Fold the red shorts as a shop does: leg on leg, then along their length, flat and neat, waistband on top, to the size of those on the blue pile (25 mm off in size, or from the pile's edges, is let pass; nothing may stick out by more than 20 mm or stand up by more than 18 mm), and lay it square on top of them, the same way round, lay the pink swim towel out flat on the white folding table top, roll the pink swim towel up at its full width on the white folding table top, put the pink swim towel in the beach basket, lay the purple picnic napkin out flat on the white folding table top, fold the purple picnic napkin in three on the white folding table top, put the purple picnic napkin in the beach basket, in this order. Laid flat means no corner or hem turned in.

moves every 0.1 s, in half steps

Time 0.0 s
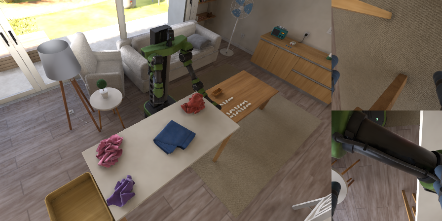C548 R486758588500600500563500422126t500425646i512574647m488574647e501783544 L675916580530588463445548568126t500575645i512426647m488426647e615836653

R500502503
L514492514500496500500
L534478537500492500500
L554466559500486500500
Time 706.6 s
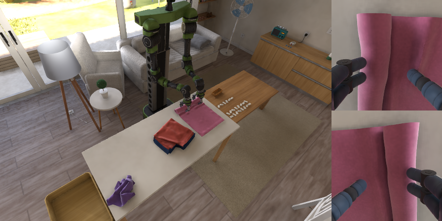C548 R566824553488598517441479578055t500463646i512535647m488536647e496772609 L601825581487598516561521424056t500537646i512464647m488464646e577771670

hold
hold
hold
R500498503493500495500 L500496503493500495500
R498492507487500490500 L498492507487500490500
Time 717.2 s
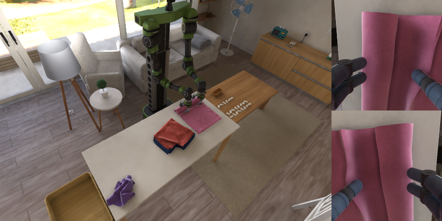C548 R565826554480594527443466575061t500457646i512536647m488536647e501771606 L600826582479594526559533427062t500543645i512464647m488464647e579770665

R519488480458500469500t500505500 L519488480461500467500t500494500
R518490484466500476500 L518490484469500474500
R511494491478502485500t500502500 L511496489479500483500
R508500497 L506500495
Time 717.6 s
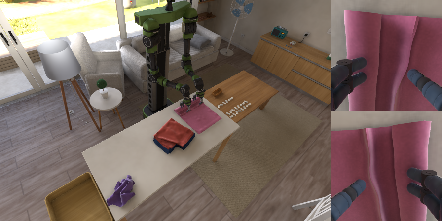C548 R568824551493599509440489579057t500462646i512536647m488536647e493773611 L603824579493599509563511423056t500538645i512464647m488464647e575772673

R504504499498500497500
hold
hold
hold
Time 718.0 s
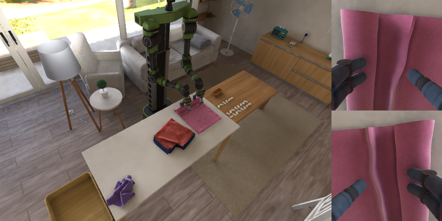C548 R568823551496600506440492579056t500463646i512536647m488536647e492773612 L603824579495600506563508423056t500538645i512464647m488464647e575772674

hold
hold
L504506499
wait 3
R499488506488500491500t500499500i500501500m500501500 L499488506488500491500i500499500m500499500
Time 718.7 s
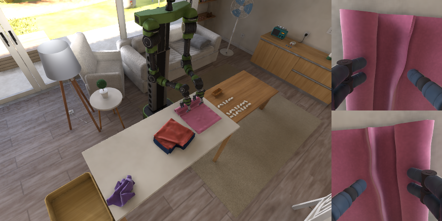C548 R568823551496600507440492579056t500463646i512536647m488536647e492773612 L603824578495600506563508423056t500538645i512464647m488464647e575772674

R494474512478500485500 L494474512478500482500
R484472525470500478500 L484472525470500475500
R476480534466502476500 L476480534467500475500m500499500
R471492541466500476500m500501500 L471492541467500475500
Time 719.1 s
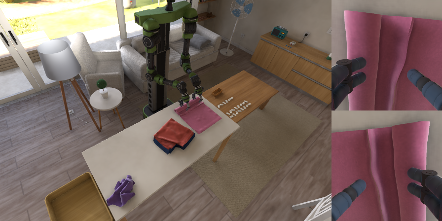C548 R566819553506600493440510580057t500462646i512537647m488536647e483773619 L601820581506600492563490423057t500538645i512464647m488464647e572773685

R470498539467500475500 L471500541467500475500
R473508537467500475500 L473508537466500473500
R476516534466500473500 L478516533466500473500
R479524532465500474500 L480522529466500473500
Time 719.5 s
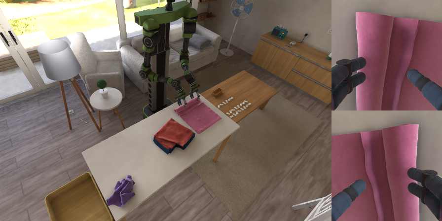C548 R561819559520595474444533576058t500462646i512537647m488537647e466770626 L597820587521594474560467427057t500538645i512464647m488463647e571772702

R482526529466498476500 L483524526467502475500
R487528526469498476500 L486526521470502475500
R492528519473498478500 L491526515473502478500
R496528514474498480500 L495526509474500480500
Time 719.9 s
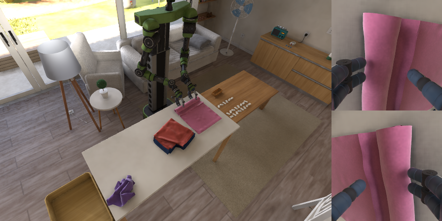C548 R559822562530586459449551569058t500462646i512537647m488537647e456767627 L594823590532586461554449433057t500538645i512464647m488463647e573770711

R497526510475498481500 L497526505475500481500
R502524506475500481500 L501524502475500481500
R506520501478500482500 L505520496475500481500
R507512499484500487500 L506512495482500486500
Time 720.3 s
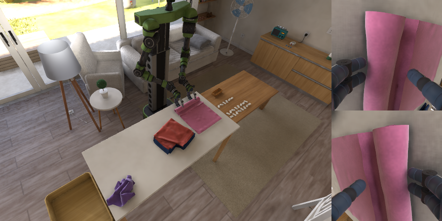C548 R558826563540574446456567560058t500462646i512537647m488537647e453767625 L593826591542575448547433442057t500538645i512464647m488463647e575769712

R507506499
hold
hold
hold
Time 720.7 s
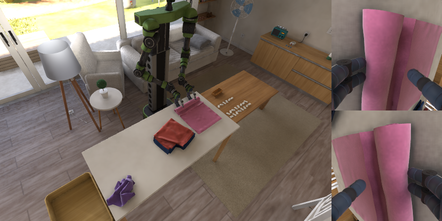C548 R558827563542571444458570557058t500462646i512537647m488537647e453767625 L593827590544571445545429445057t500538645i512464647m488463647e576769712

hold
hold
R506502501
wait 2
Rt500508500i500491500m500491500 Lt500492500i500509500m500508500
Rt500512500i500488500m500488500 Lt500488500i500512500m500512500
Rt500512500i500488500m500488500 Lt500488500i500512500m500512500
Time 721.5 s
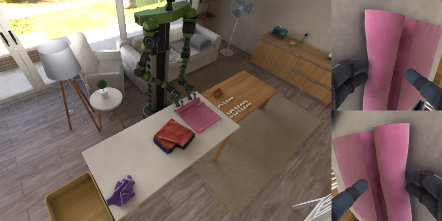C548 R559827562542571444458570557046t500468646i512531647m488531647e454767625 L594827590544571445545429445046t500532646i512469647m488469647e576769712

Rt500512500i500487500m500487500 Lt500488500i500513500m500513500
Rt500513500i500487500m500487500 Lt500488500i500513500m500513500
Rt500503499i500497499m500497499 Lt500498499i500502499m500502499
Rt500507498i500494498m500495498 Lt500494498i500505498m500505498
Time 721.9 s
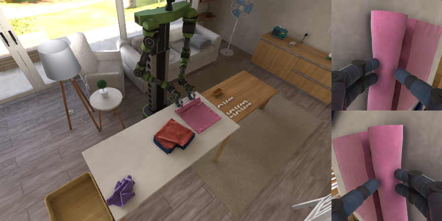C548 R559827562542571444458570557020t500481646i512518647m488518647e454767625 L594827590544571445545429445020t500519645i512482647m488482647e576769712

Rt500501500i500498500m500499500 Lt500499500i500501500m500501500
Rt500505499i500495499m500496499 Lt500495500i500505500m500505500
Rt500505499i500496499m500495499 Lt500496499i500505499m500505499
Rt500502500i500498500m500498500 L504504499t500499500i500502500m500502500
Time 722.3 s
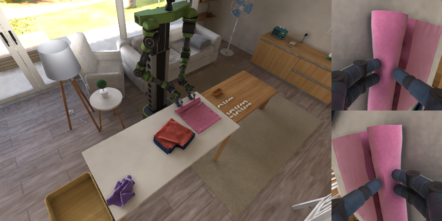C548 R559827562542571444458570557013t500485644i512515646m488515646e454767625 L594827590544571445545429445014t500516645i512485646m488485646e576769712

Lt500499500i500501500m500501500
Rt500502500i500497500m500498500 Lt500497500i500502500m500502500
Rt500503499 Li500503499
Rt500504499m500497499 Li500503499m500503499
R504504502i500497499m500497499 L504506499t500497499i500503499m500503499
R504506502 L503508500
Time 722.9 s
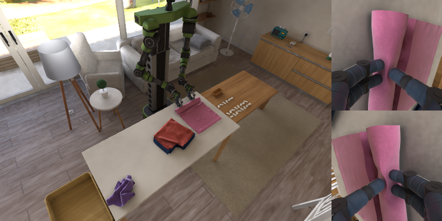C548 R559827563542571444458570557006t500489644i512511646m488512645e454767625 L594827590544571445545429445006t500512644i512489645m488488645e576769712

R504508502m500499500 L503510500
R502510503t500500501i500499500 L503512500i500501500m500501500
R502510503t500499501i500500501m500500501 L503512500t500501501
R502510503m500500501 L503512500i500500501m500499501
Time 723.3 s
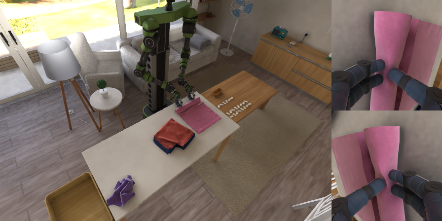C548 R558828563542571444458570557007t500488645i512511646m488512646e454767625 L593828591544571445545429445005t500512644i512489645m488489645e576769711

R502510503 L501512502t500502501i500499501
R502510503
hold
hold
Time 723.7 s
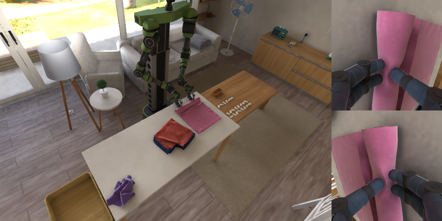C548 R558829563542571444458570557007t500488645i512511646m488512646e454767625 L593829591544571445545429445008t500513645i512489646m488488646e576769711

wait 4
L506504498
hold
hold
hold
R506500498513500510500 L508502497513500510500
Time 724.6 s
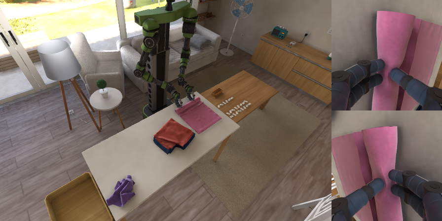C548 R558829563542571444457570557007t500488645i512511646m488512646e454767624 L593829591544571445545429445008t500513645i512489646m488488646e576769711

R508496494525500519500 L511498494526500520500
R511490491535500528500 L511494491535500528500
R512488493539500530500 L513492490538500531500
R514488492541498529500 L511490489539500533500
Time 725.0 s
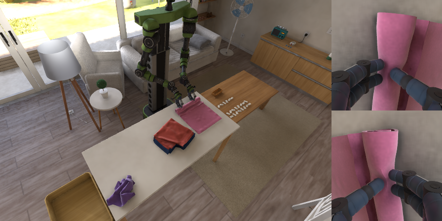C548 R559828562530586458449551569007t500488645i512511647m488512647e457768627 L594828590533585460554448434008t500513645i512488646m488488646e573770710

R512490493542498531500 L511490489540502535500
R514492492542498531500 L510492490540502535500
R513494494543498532500 L510494490542502533500
R513496494543498532500 L509496488542502533500
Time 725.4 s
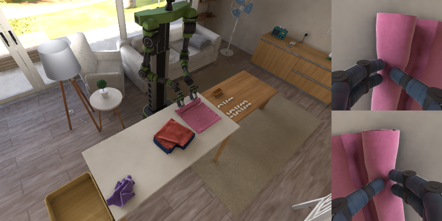C548 R560826561515597480443525578007t500488645i512511647m488512647e466770626 L595827589516597480562474426008t500513645i512488646m488488646e571772702

R513496494543496532500 L509496488542502533500
R513496494543496532500 L509496488540502535500
R512498493543498532500 L510498490540502535500
R514498492543500532500 L513500490542502533500
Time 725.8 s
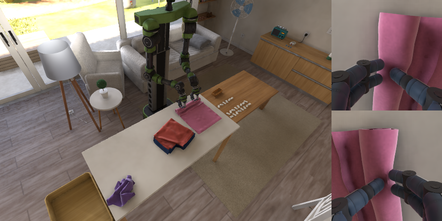C548 R561826560498600503440496580007t500488645i512511647m488512647e480773621 L596826588498600502563503422008t500513645i512488646m488488646e571773688

R513498490540500532500 L513500490542500533500
R513500490540500532500 L513500490542500533500t500502501i500498500m500498500
R513500490540500532500 L511500489542500533500t500503501
R511502489543500532500 L511502489542500533500
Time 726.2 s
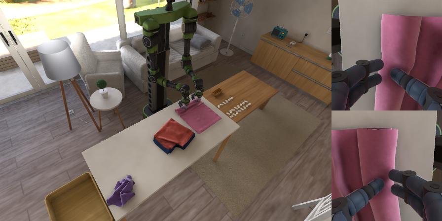C548 R562825559481595526443468576007t500488645i512511647m488512647e494772611 L596826587480595525560532427010t500514645i512487646m488486646e576772672

R510502490543500532500t500497501i500503500m500502500 L511502489542500533500t500503501
R510504490543500532500t500496501 L511504491539500533500
R511504491540500532500t500496501 L511506491539500533500
R511506491540500532500t500496501 L509508493539500533500t500502501
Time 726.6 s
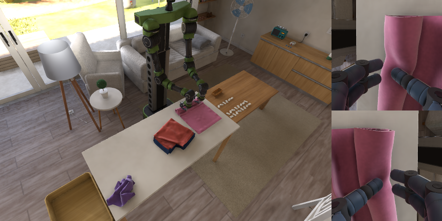C548 R563825558465581547451442565011t500486645i512514647m488514647e507769600 L597826586463581545551558437012t500515645i512486646m488486646e582768657

R510506490540500532500 L511508491542500533500
R508508491542500531500 L509508493540500532500
R509508493539500530500 L509508493538500531500t500503501
R506506495527500522500 L506506495527500522500
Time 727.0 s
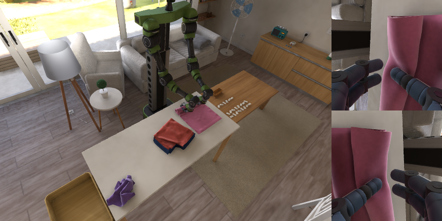C548 R563825557453561563463421549012t500485646i512514647m488514647e520762588 L598826585450562561539579452011t500514645i512486646m488486646e590759641

L504504499
R503502500505500503500t500498500 Lt500504501
L502504503501500502500
hold
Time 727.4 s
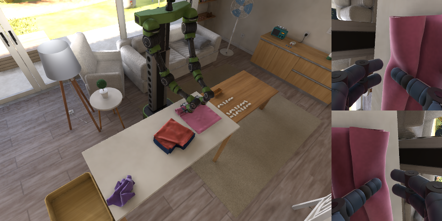C548 R563825557451557566465418546013t500484645i512514647m488514647e524759585 L598826585448557564536582456011t500515645i512486646m488486646e592755635

Lt500504501
Rt500499500
hold
Rt500500501
R502504499 Lt500504501
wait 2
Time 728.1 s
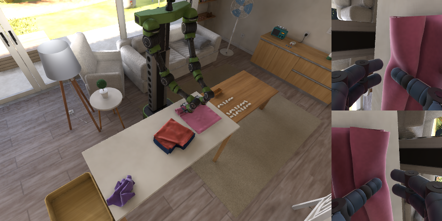C548 R563825557451557566465418546012t500485646i512514647m488514647e524759585 L598826585448557564536582456011t500515645i512486646m488486646e593755635

Lt500505501
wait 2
R505494496488500491500t500500499 L504496499487500490500
R508484494476500483500 L506484495477500480500
R508474494469500476500 L506476495467500475500
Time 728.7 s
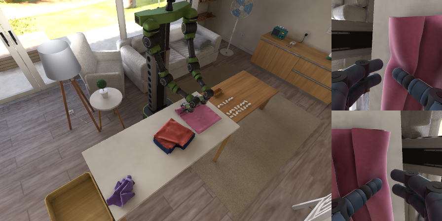C548 R564824556455565561461424552012t500485645i512514647m488514647e521761587 L599824584452564560541576450014t500517646i512486646m488486646e591758639

R508470497466500476500 L506472498466500473500t500502501
R506478498475500481500 L504478499474500480500
Lt500498500
Lt500497499
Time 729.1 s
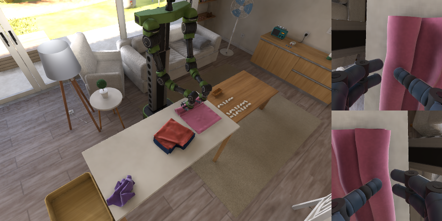C548 R565820556462576552454436561012t500485645i512514647m488514647e514766594 L599821584460577550548564440015t500518646i512486646m488486646e586764648

R503502498 Lt500497499
hold
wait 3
L501502502
hold
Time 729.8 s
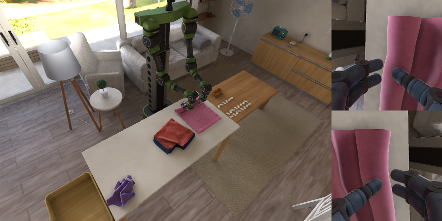C548 R565820555462576552454436561012t500485645i512514647m488514647e514766594 L599821583460577550548564440012t500516645i512486646m488486646e586764649

hold
hold
hold
R506508495491500495500t500491500i500509500m500509500 L506508495493500495500t500509500i500490500m500491500
R511512489483500488500t500483500i500518500m500517500 L510512490486500488500t500517500i500482500m500483500
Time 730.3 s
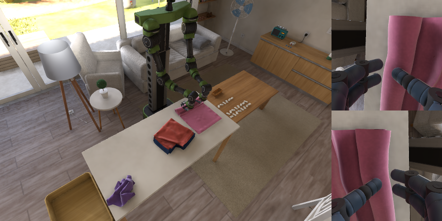C548 R565821555462577551453436562015t500483645i512515647m488515647e514766594 L599821583460577549549563440015t500517645i512485646m488485646e586764649

R514518486478500485500t500479500i500522500m500522500 L514516486479500483500t500521500i500478500m500478500
R513518487475500481500t500484500m500516500 L513518487475500481500
R508512497474500480500 L506512495473500478500
R498504507471500480500 L497504505471500477500
